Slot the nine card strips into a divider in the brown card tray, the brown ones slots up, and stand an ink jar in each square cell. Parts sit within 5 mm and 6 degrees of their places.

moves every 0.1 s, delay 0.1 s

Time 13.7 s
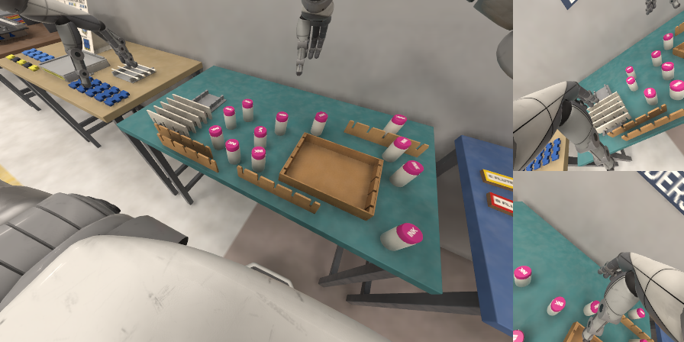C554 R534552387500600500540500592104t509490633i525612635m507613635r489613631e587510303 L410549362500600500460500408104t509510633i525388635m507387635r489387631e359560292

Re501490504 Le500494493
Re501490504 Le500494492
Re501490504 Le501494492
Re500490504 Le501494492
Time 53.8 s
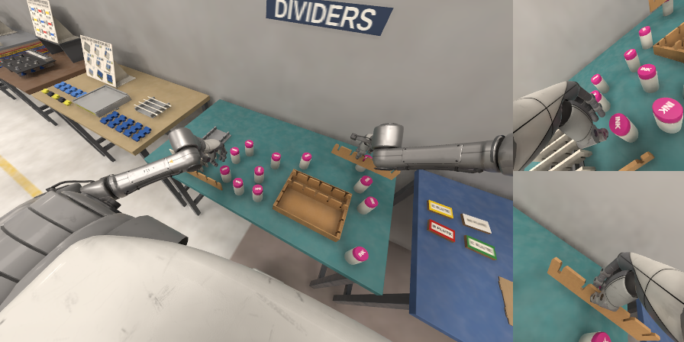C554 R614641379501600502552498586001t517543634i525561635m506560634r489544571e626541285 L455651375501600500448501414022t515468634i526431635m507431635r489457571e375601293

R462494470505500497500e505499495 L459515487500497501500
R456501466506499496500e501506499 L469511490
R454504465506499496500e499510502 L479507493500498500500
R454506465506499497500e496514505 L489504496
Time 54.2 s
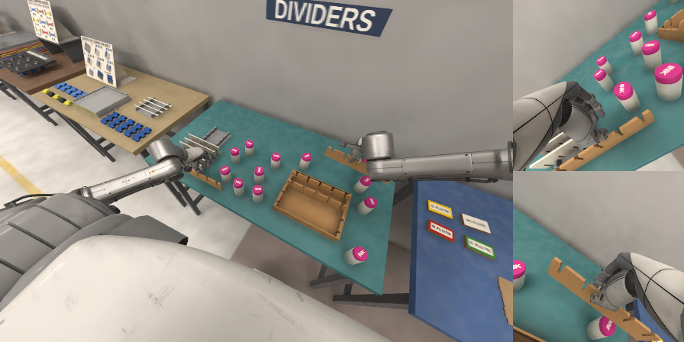C553 R600638369506599509551489585001t517543634i525561635m506560634r489544571e629540283 L438657370501600500452500412022t515468634i526431635m507431635r489457571e368596281

R453505465507499497500e492515510 L496501497
R454507464506499496500
R454506465506500496500 L500499499
R459506470506500497500e483523515
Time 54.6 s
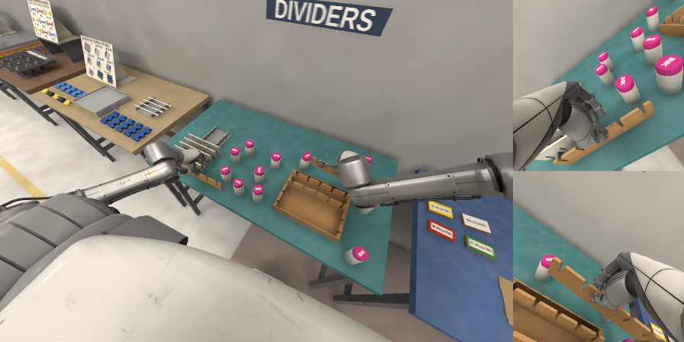C554 R582640355511598519549478584001t517543634i525561635m506560634r489544571e626546285 L435659369501600500453500412022t515468634i526431635m507431635r489457571e367595279

R464508473505499497500e481523515
R466514473504499497500e478528515
R465519472505500497500e474535515
R468521475504500498500e473536513
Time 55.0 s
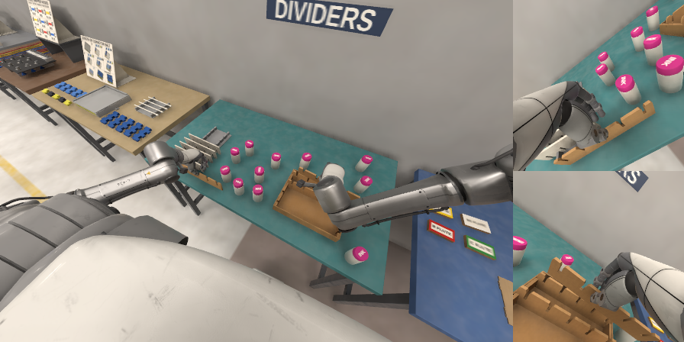C554 R566643343515595527547469583001t517543634i525561635m506560634r489544571e619556291 L435659369501600500453500412022t515468634i526431635m507431635r489457571e367595279

R473520479503500498500e477532509
R482520485e482524506
R490517491e488518502
R496511495e494511500
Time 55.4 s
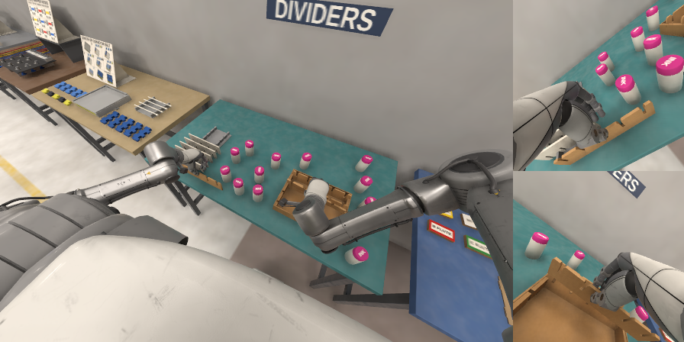C554 R556650335518593531546464581001t517543634i525561635m506560634r489544571e610569295 L435659369501600500453500412022t515468634i526431635m507431635r489457571e367595279

R499505497
R500501498
hold
hold
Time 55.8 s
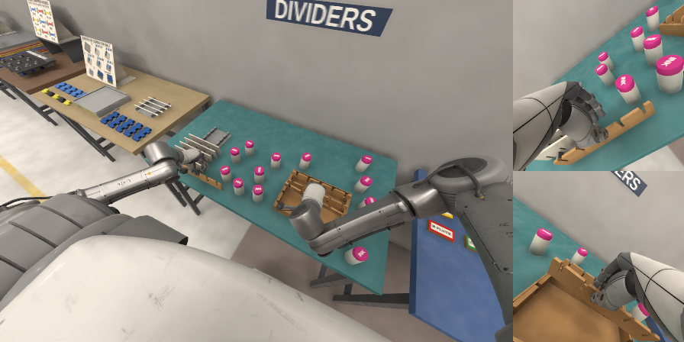C554 R554655334518593531546464581001t517543634i525561635m506560634r489544571e608572295 L435659369501600500453500412022t515468634i526431635m507431635r489457571e367595279

hold
R500502498500497499500
R499504497500495499500e504505496
R499505497499495499500e505508494
R500505497499497499500e504509494
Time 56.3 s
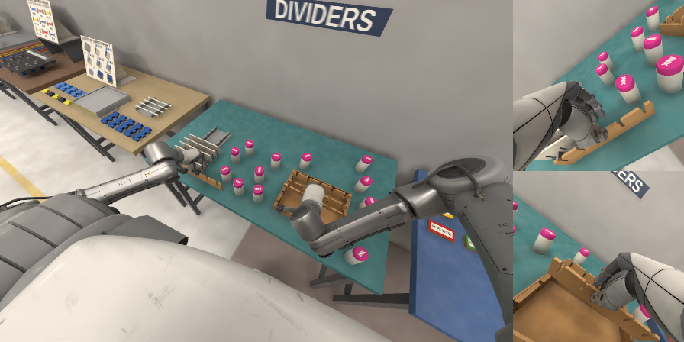C554 R554656334518593531543464583001t517543634i525561635m506560634r489544571e609573294 L435659369501600500453500412022t515468634i526431635m507431635r489457571e367595279

R500504498500498499500e502507496
R500503498e500505498
R500503498e499502500
R500502498
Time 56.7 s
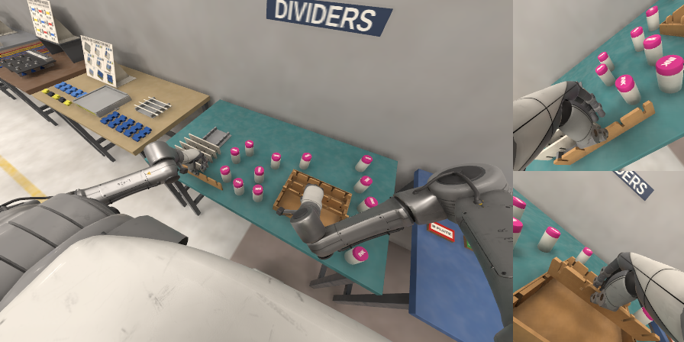C554 R553658333518593531540464585001t517543634i525561635m506560634r489544571e610576293 L435659369501600500453500412022t515468634i526431635m507431635r489457571e367595279

hold
hold
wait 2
R500501498
R500503497
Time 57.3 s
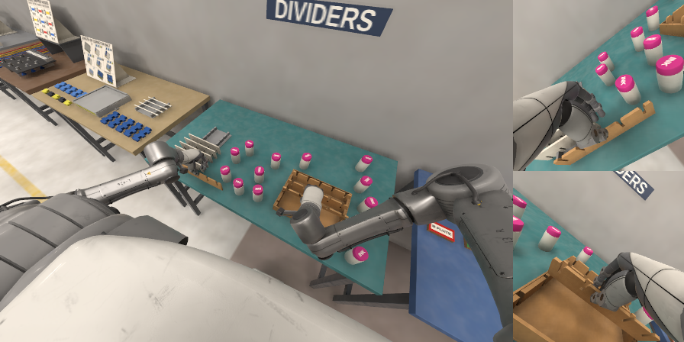C554 R553658333518593531540464584001t517543634i525561635m506560634r489544571e609576293 L435659369501600500453500412022t515468634i526431635m507431635r489457571e367595279

R499503496
R499502496
R499502497
R499502497
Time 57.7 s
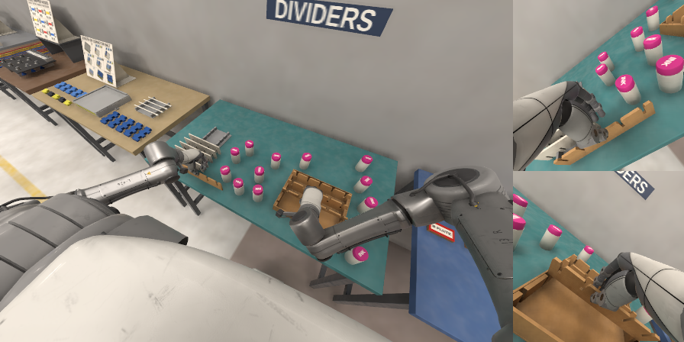C554 R553660332518593531540464584001t517543634i525561635m506560634r489544571e609578292 L435659369501600500453500412022t515468634i526431635m507431635r489457571e367595279

R499502496
hold
R500501498
R500500498
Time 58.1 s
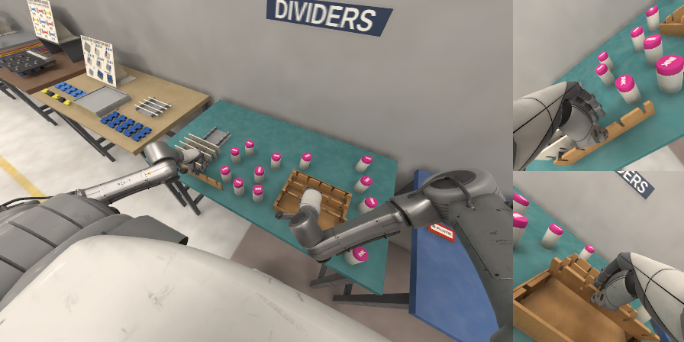C554 R552661332518593531540464584001t517543634i525561635m506560634r489544571e609579292 L435659369501600500453500412022t515468634i526431635m507431635r489457571e367595279

hold
hold
R503500502493500504500 L501507499
R505500506487500507500e513479500 L502515499500501501500
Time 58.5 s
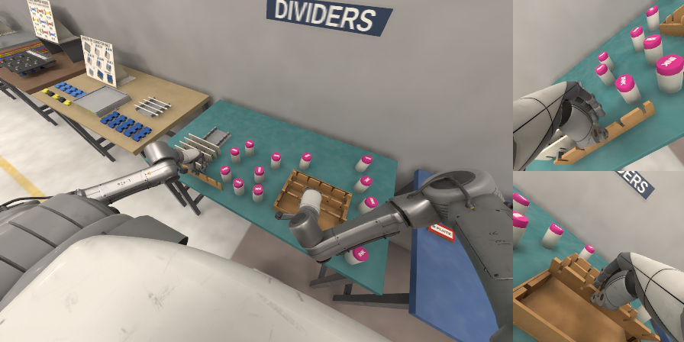C554 R552661331518593531540464584001t517543634i525561635m506560634r489544571e609579292 L435659369501600500453500412022t515468634i526431635m507431635r489457571e367595279

R507501509484500509500e515475499 L502520499
R506503509484499510500e514477498 L501519499
R507506509484500510500 L500515498
R506509507485500509500 L500508499
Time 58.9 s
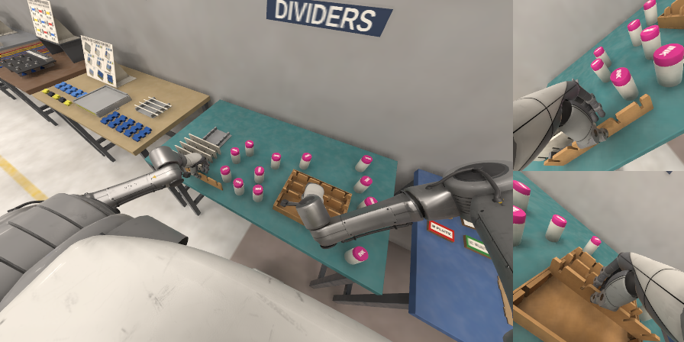C553 R554662334507599511542487590001t517543634i525561635m506560633r489544571e614571292 L435667369500600500452500412022t515468634i526431635m507431635r489457571e370600279

R504509504490500506500 L500503499
R502509501
R500508499
R500506499
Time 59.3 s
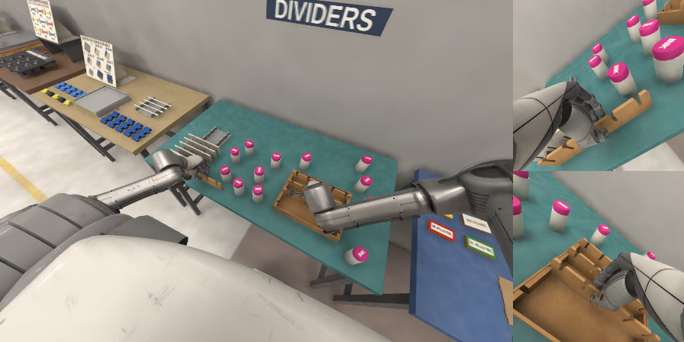C554 R555667336498600496543504590001t517543634i525561635m506560633r489544571e617569290 L435669369500600500452500412022t515468634i526431635m507431635r489457571e370601278

hold
hold
hold
hold
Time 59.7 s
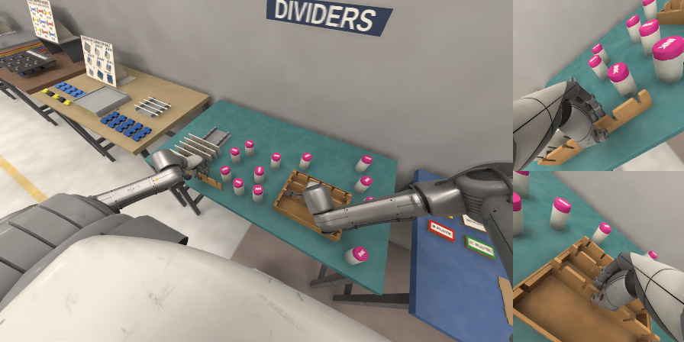C554 R555668336498600496543504590001t517543634i525561635m506560633r489544571e616570290 L435669369500600500452500412022t515468634i526431635m507431635r489457571e370601278

hold
R501500499
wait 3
Lt501496501i501503500m500504500
hold
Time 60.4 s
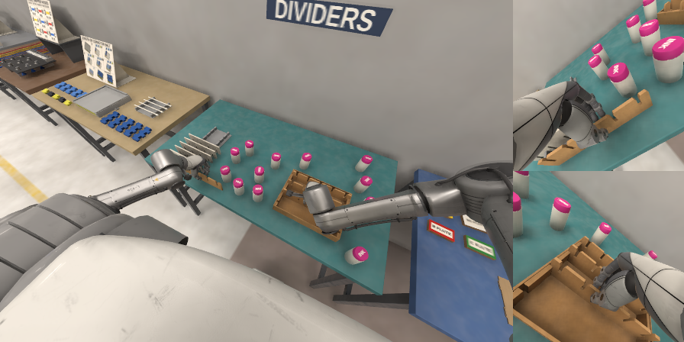C554 R555668336498600496543504590001t517543634i525561635m506560633r489544571e616570290 L435669369500600500452500412021t515468634i526431635m507431635r489457571e370601278

Lt501495500i500503500m500504500
Lt501492499i499503500m500504499
Lt502491499i499503500m500505499
Lt501492499i500504500m500505499
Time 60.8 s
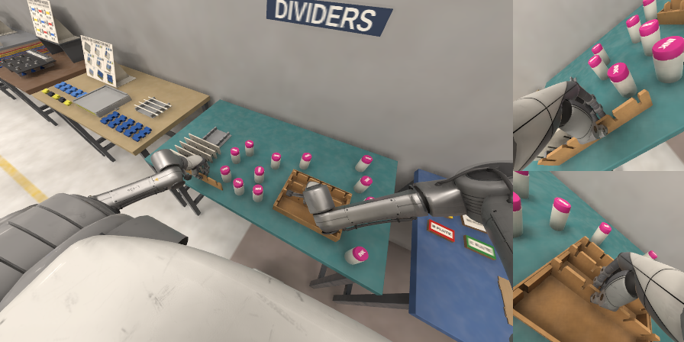C554 R555668336498600496543504590001t517543634i525561635m506560633r489544571e616570290 L435669369500600500452500412009t517461634i526435635m507436635r489457571e370601278

Lt501494499i500504499m499505499
Lt501492498i499505499m499505498
Lt502489497i499505499
Lt502488496i499505498
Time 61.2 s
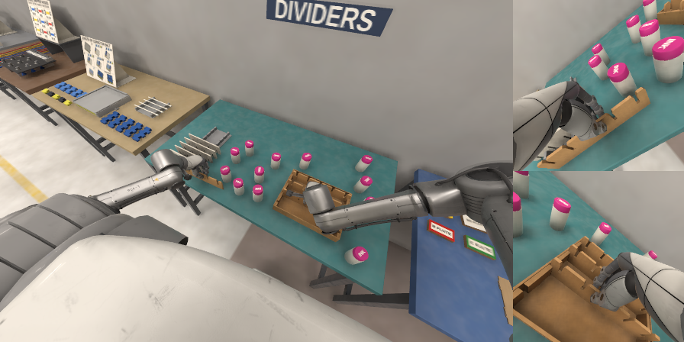C554 R555668336498600496543504590001t517543634i525561635m506560633r489544571e616570290 L435669369500600500452500412002t517457634i525438635m506439634r489457571e370601278

Lt502488496i499506498
Lt502488496
Rt501503499i499495499m500497499 Lt503487495
R501501498t500501500i500498500m500499500 L501497499
Rt500500499i500501500m500501500 L501493499
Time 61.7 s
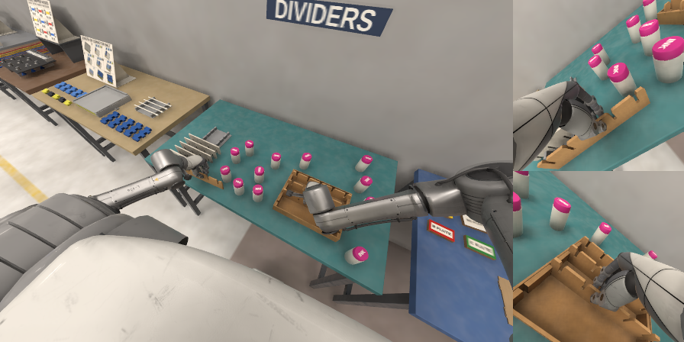C554 R555668336498600496543504590002t517542635i525561635m506560633r489544571e616570290 L435669369500600500452500412001t518456634i526438635m506438634r489457571e370601278

Rt500501500 L501484499
R501499499t500500499i500502500m500502500 L500475498
L501467498
R500498499t500497500i500503500m500503500 L504463498
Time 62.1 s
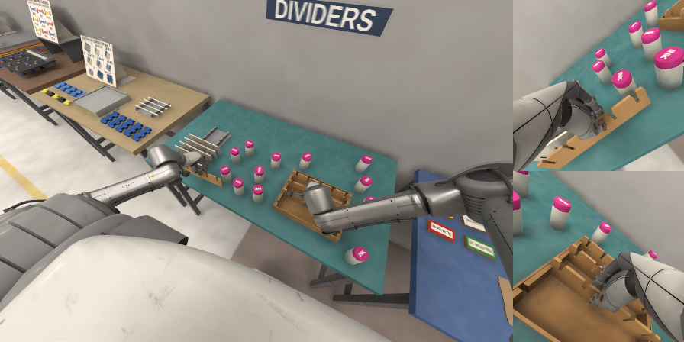C554 R555669336498600496543504590005t517541634i526563635m506562634r489544571e616570290 L435662369500600500452500412001t518456634i526438635m506438635r489457571e368598279

R500498498t499494500i500505500m500505501e499497502 L509459498
R500496499t499494500m500506501e499494503 L515457497
R500487499i500502500m501503501e501491502 L520460497501500499500
R501477498i500499500e504485501 L523466496
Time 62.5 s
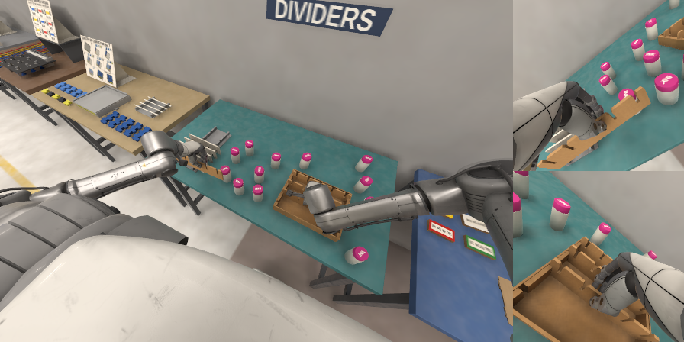C554 R555667336499600496543504590016t516535634i526568635m506567635r489544571e616569290 L439645369500600500452500412001t518455634i526438635m506438635r489457571e365590283

R504471497i500499500e508477500 L529478494502500499500
R509470495e511475497 L537489492503500499500
R522474489e521477487 L546497490503500498500
R535480482501499500500e530479476 L552499488503501498500
